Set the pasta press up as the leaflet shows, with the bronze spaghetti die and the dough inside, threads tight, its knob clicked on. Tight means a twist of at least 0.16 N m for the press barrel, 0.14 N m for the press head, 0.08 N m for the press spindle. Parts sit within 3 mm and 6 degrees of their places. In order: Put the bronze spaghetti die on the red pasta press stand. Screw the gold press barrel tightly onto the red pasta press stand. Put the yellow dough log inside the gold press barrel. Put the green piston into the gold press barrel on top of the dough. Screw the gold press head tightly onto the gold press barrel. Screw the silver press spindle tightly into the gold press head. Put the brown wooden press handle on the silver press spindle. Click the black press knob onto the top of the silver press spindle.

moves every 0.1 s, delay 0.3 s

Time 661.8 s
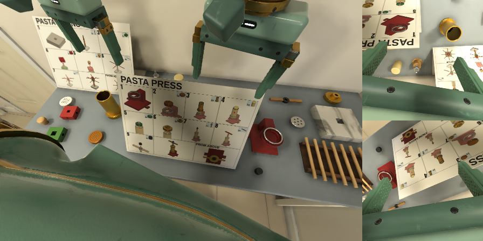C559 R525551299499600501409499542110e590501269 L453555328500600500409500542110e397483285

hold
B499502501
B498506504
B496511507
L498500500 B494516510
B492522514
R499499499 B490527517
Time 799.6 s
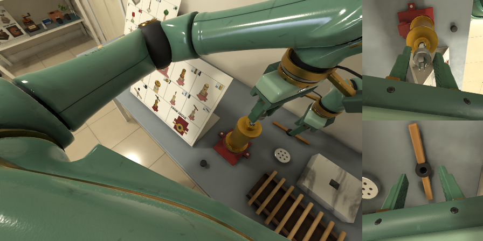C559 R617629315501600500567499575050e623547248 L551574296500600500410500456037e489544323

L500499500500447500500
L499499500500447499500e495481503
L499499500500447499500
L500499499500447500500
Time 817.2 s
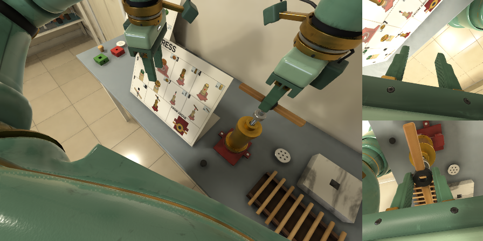C559 R551564297501600501572499569031e612512258 L486567326500600500477500403044e417533329

R500505499
R500504500
R500504500
R500504500
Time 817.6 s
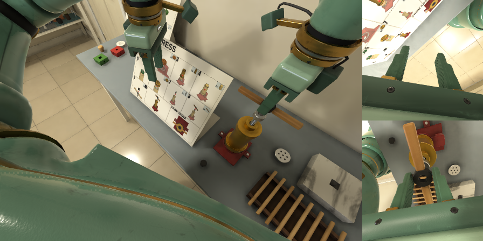C559 R551566297501600500572499569031e612513258 L486567326500600500477500403044e417533329

R500504499
R500504499
R500505499
R500505499
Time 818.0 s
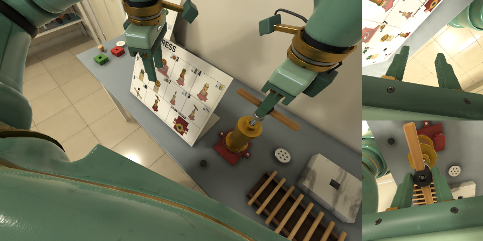C559 R551568297501600501572499569031e612514259 L486567326500600500477500403044e417533329

R499504499
R499504500
R500504500
R500503500
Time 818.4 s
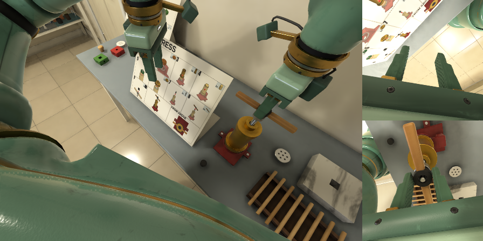C559 R551570297501600500572499569031e613515259 L486567326500600500477500403044e417533329

hold
R500500499
R500500499500500500515
hold
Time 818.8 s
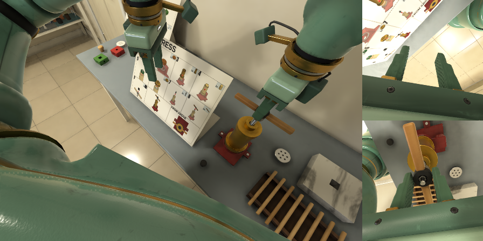C559 R551572297501600500572499569031e613516259 L486567326500600500477500403044e417533329

hold
hold
hold
hold
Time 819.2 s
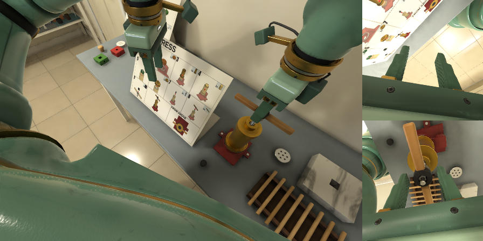C559 R551572297501600500572499569046e613517259 L486567326500600500477500403044e417533329

R500491500 L504505495500501500500
R500481500 L509511489500503500500
R501475499 L515519482500504500500
R504474499 L519525477500505500500
R513479501 L523529472500506500500
R523486501 L525531470500506500500e530527507
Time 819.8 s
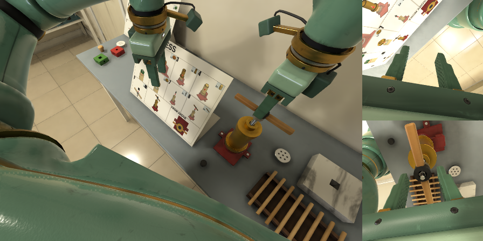C559 R551567297501600501572499569046e613514259 L489570323500600500474500403044e419534330

R536493501 L526532469500506499500
R546499502 L526533469500506499500
R550503502 L526533469500507500500
R551506502 L526532469500507500500
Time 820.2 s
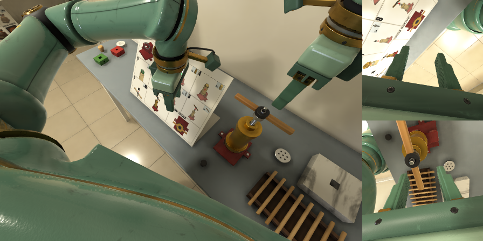C559 R556559297501600501572499569046e615509254 L498582313499600500467499406044e431543333

R552508502 L526533469500506499500
R552509502 L525534470500506499500
R552509501 L523536472500506499500e528538482
R552509501 L520538475500505499500e521540478
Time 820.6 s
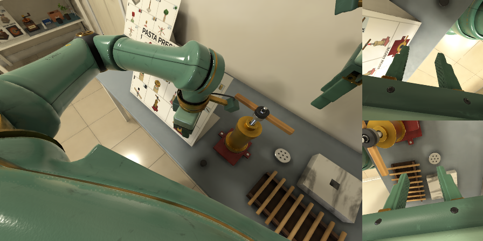C559 R578560298501600500572499569046e623511242 L509597299499600500458499409044e447556332

R548509501 L516538481500504499500e512538477
R542508502 L512536486500503500500e505534478
R532506502 L507529492500502500500
R522504501 L503520496
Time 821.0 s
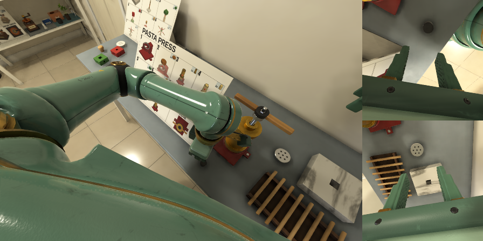C559 R603565299501600500572499569046e629514232 L520615286499600500450499414044e460571325

R511502500 L501510498
hold
R500499500 L499500500
L499500500
